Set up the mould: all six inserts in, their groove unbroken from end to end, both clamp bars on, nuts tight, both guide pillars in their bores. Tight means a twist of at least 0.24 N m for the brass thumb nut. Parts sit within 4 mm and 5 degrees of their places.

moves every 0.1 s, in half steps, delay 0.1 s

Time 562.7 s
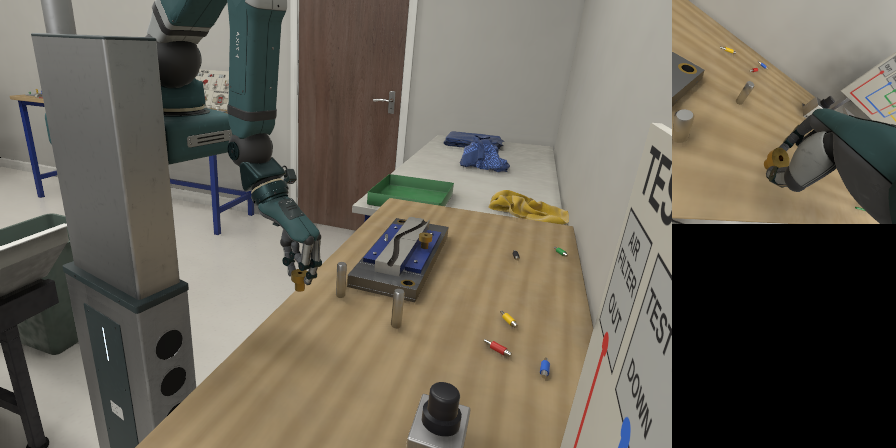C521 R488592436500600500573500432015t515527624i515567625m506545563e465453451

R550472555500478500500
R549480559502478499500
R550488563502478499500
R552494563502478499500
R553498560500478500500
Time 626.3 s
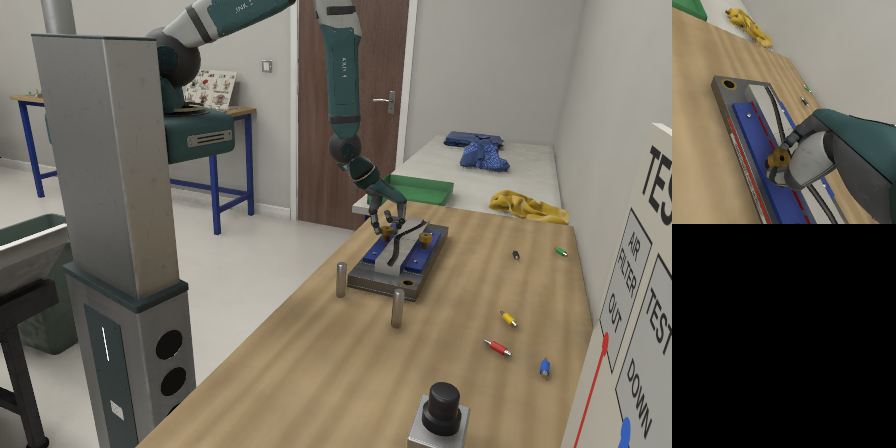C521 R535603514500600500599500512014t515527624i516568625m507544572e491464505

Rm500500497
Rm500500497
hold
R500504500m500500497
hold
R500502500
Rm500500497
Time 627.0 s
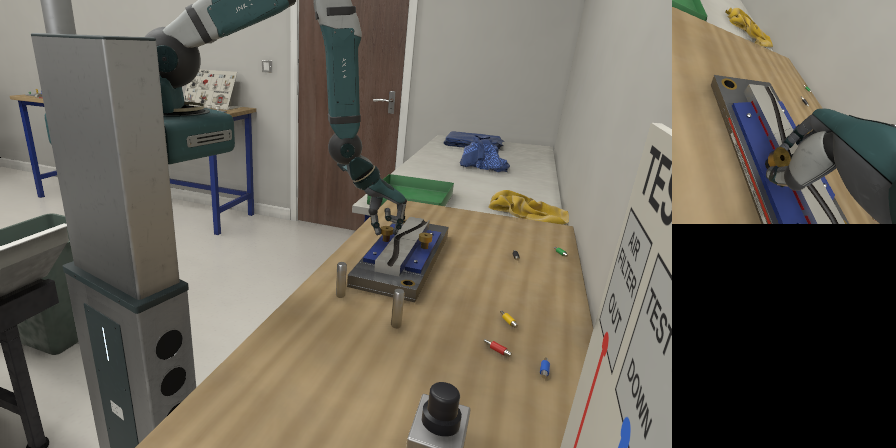C521 R535603514500600500599500512014t515527624i515567625m507544566e491464505

hold
R500504500
Rm500501499
R500502500
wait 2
R500500500t501506499i501495499
Rt500499500i500499500
Rt500498500i500502500
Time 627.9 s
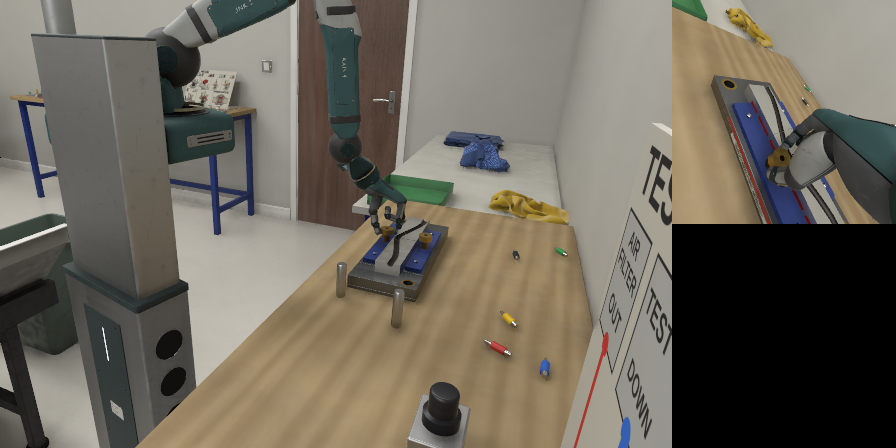C521 R535603514500600500599500512016t515525625i515568625m507545563e491464505

Rt500496500i500504500
Rt500492500i500508500m500499503
Ri500510501m500499507
Ri500510501m500498507
Ri499510501m500500506
Ri500507500m500500505
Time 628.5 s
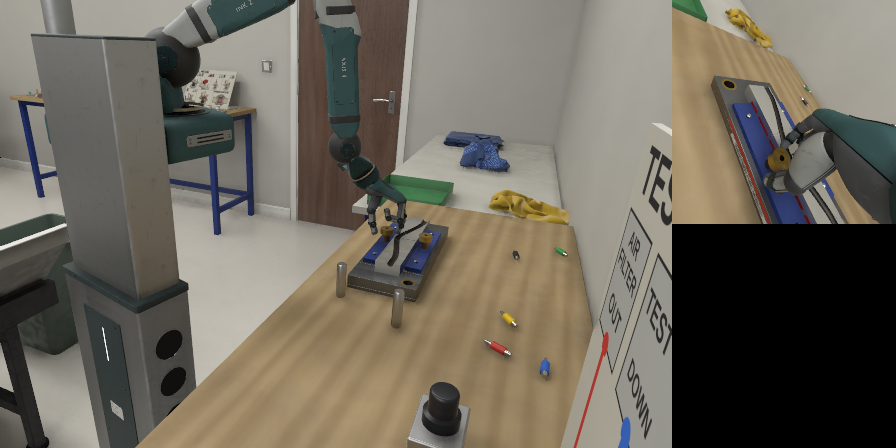C521 R535603514500600500599500512027t515517625i515577625m507543569e491464505

hold
R500502500498498501500t500491500i500513499
R500502500496492499500i500513499
R501500502491486498500t500488500i500513499m500500501
R499498504486480495500t500492500i500502501
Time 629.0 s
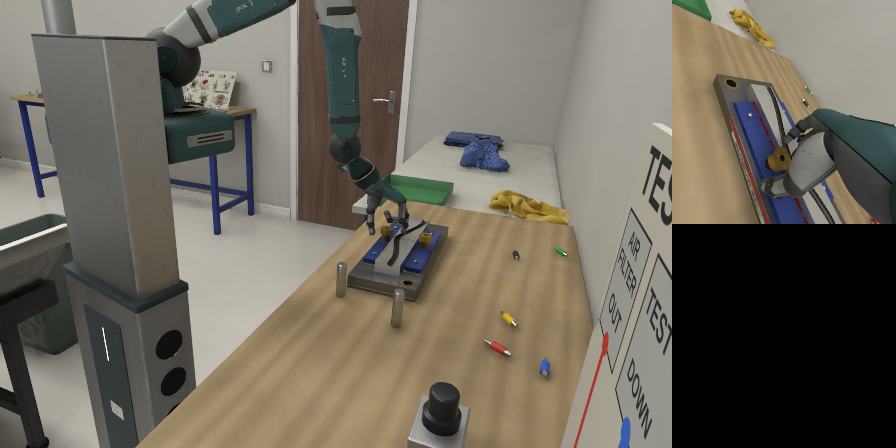C521 R535603514501600497599499516043t515510625i515592625m507543574e491464505

R497498505484476494500i500498501
R497500505482476496500i500496501
R499500504482476496500
R499498504484476494500
R497498503486478493500
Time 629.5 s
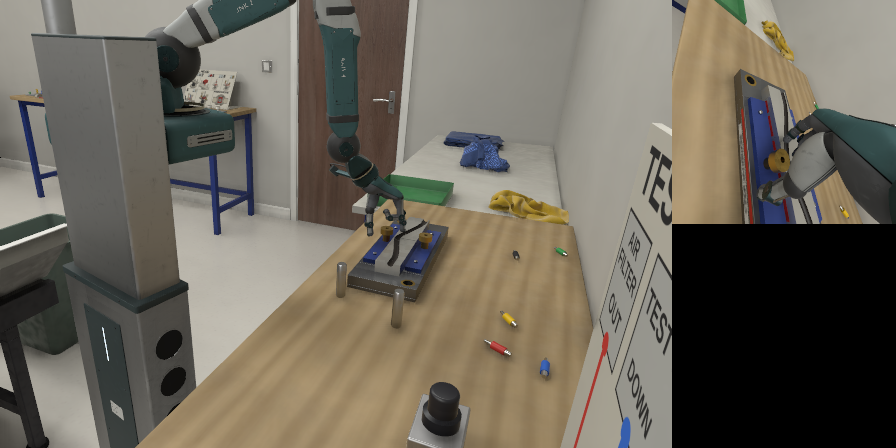C521 R535603515508598483593499537049t515503625i515591626m507543574e491464507

R499500502489484497500
R501500502493490498500
R501500502496494499500
hold
hold
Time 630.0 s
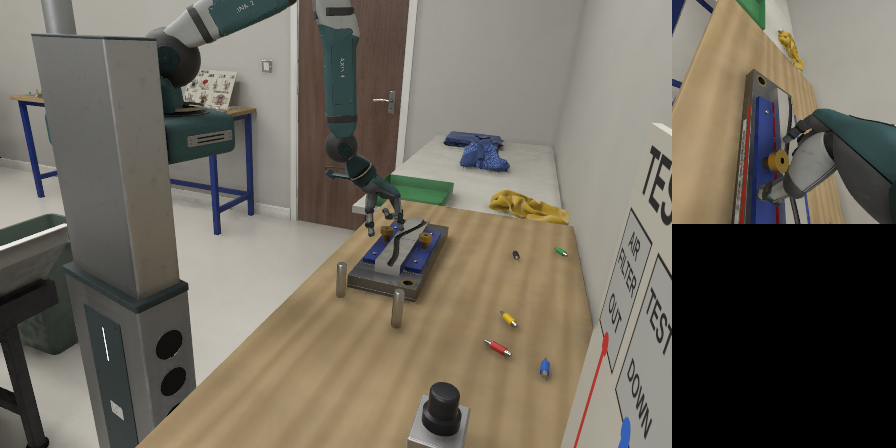C521 R535603515513596476588500548049t515503625i515591626m507543574e491464508

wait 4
Rt500499500
Rt500496500i501504500m499501511
Rt500491500i504510500m498512533
Rt501487499i505510500m498542547
Rt501489498i505510498m499555538
Rm500545517
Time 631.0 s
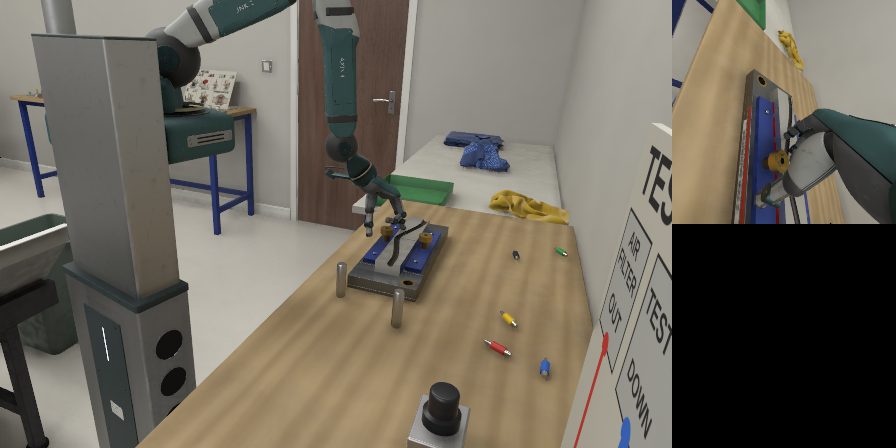C521 R535603515513596476588500548069t515494625i519601626m505555609e491464508

Rm500539509
Rm500522499
Rm500509499
hold
hold
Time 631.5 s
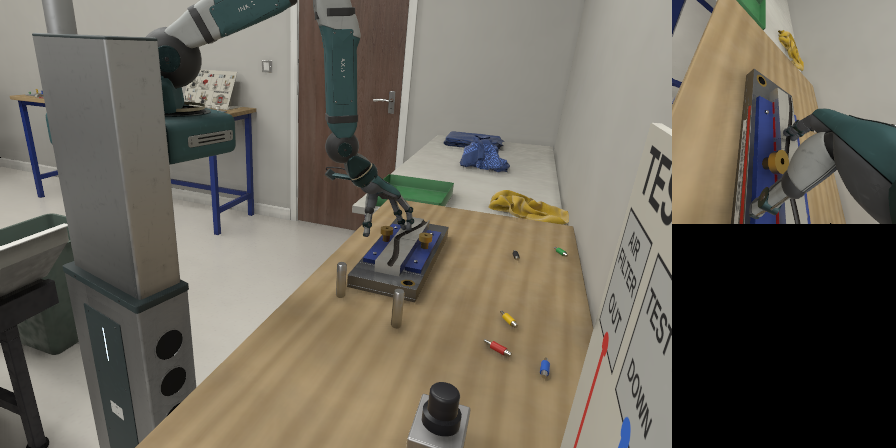C521 R535603515513596476588500548096t516488623i521603625m504607625e491464508

hold
hold
hold
hold
Ri500502499
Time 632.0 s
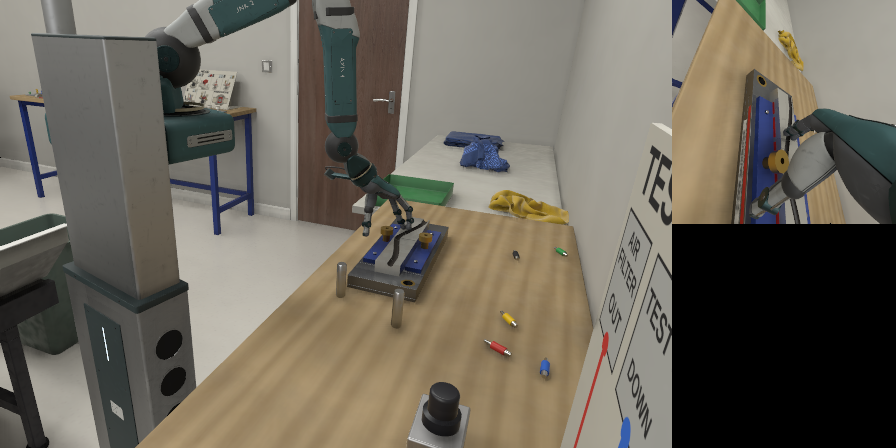C521 R535603515513596476588500548096t516488623i521604625m504607625e491464508

hold
hold
hold
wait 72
R501502498t500510501i500497500m500493500
R503502497t500517501i500490500m500487500
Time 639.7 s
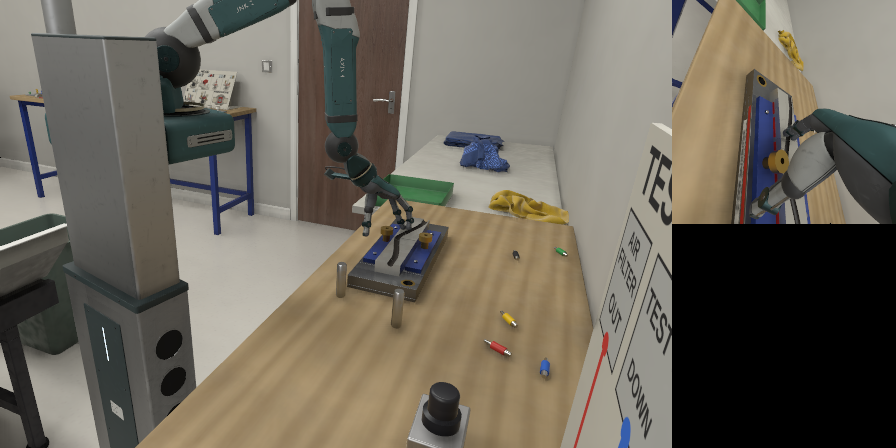C521 R535603515513596476588500548096t516488623i521602625m504607625e491464508

Rt499517501m500487500
Rt499514501i500493499m500487501
Rt500514500i500491499m500487500
R499502498t500512500i500488500m500488500
Rt500504500i500488500m500488500
